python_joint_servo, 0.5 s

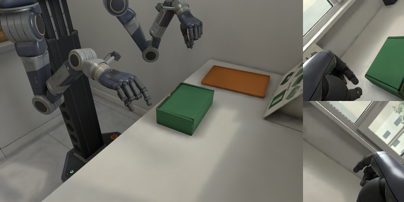R joints 49 -1 -67 129 -20 -59 16, 482 -133 190, 57 0 -82, 82 0 57, 48, tips 15 4 124, 16 90 125, 7 44 74, -10 40 66, -21 39 60. L joints 55 35 -18 119 61 -107 -24, 425 288 231, 22 -13 -97, -84 48 -26, 0, tips 15 -36 125, 16 -57 125, 7 -43 74, -10 -40 66, -21 -39 60. Torso joints 531. Base. Camera 834 -520 565, -51 65 -57, 80 59 -4
right.servo_j([0.854, -0.017, -1.165, 2.260, -0.356, -1.036, 0.272])
right.gripper.move(0.048)
right.move_thumb(0.015, 0.004, 0.124)
right.move_index(0.016, 0.090, 0.125)
right.move_middle(0.007, 0.044, 0.074)
right.move_ring(-0.010, 0.040, 0.066)
right.move_little(-0.021, 0.039, 0.060)
left.servo_j([0.953, 0.603, -0.311, 2.072, 1.063, -1.869, -0.420])
left.gripper.move(0.000)
left.move_thumb(0.015, -0.036, 0.125)
left.move_index(0.016, -0.057, 0.125)
left.move_middle(0.007, -0.043, 0.074)
left.move_ring(-0.010, -0.040, 0.066)
left.move_little(-0.021, -0.039, 0.060)
torso.move(0.531)
base.move(0.000, 0.000, 0.000)

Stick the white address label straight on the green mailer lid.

right.servo_j([0.850, -0.014, -1.170, 2.260, -0.364, -1.040, 0.280])
right.move_thumb(0.015, 0.005, 0.124)
left.servo_j([0.957, 0.602, -0.308, 2.069, 1.066, -1.870, -0.425])
left.gripper.move(0.001)
left.move_middle(0.007, -0.043, 0.073)
base.move(0.016, -0.129, 0.003)
